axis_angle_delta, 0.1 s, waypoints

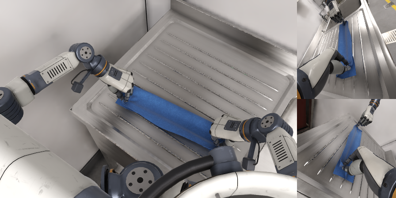R 237 -421 28, 0 -1 -100, 63 78 -1, 0, tips 15 38 125, 17 51 126, 6 45 63, -10 43 56, -22 42 50. L 441 -146 33, -1 -2 -100, 37 93 -2, 0, tips 14 -41 125, 16 -54 126, 6 -45 62, -10 -43 56, -22 -42 51. Camera -58 -207 846, 51 -2 -86, -13 -99 -5

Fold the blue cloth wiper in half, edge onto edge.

right position: -0.1 0.0 -0.5; rotation: -0.10 -0.07 0.99 0.3; gripper: 0.0; thumb: 0.1 1.3 -0.5; index: 0.2 -1.5 -0.6; middle: 0.0 0.0 0.0; ring: 0.0 0.0 0.0; little: 0.1 -0.1 0.1
left position: -0.2 0.2 -0.6; rotation: 0.27 -0.16 -0.95 3.3; gripper: 0.0; thumb: 0.2 -1.6 -0.6; index: 0.2 1.7 -0.7; middle: 0.0 0.0 0.0; ring: 0.0 0.0 0.0; little: 0.0 0.0 0.0
